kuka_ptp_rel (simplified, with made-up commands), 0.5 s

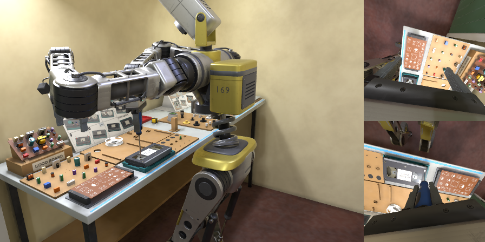R joints 100 -15 -97 96 -81 79 -95, 248 148 977, 0 0 -100, -43 90 0, 25. L joints 55 87 -41 122 96 -103 -55, 324 375 1042, 0 0 -100, 100 0 0, 110. Torso joints 436. Base. Camera -421 881 1304, 52 -80 -30, -84 -54 -2

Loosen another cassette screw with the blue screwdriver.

R: PTP_REL {A1 2.85, A2 1.02, A3 -2.23, A4 -2.70, A5 3.18, A6 -2.65, A7 59.27}
R: GRIP(0.3)
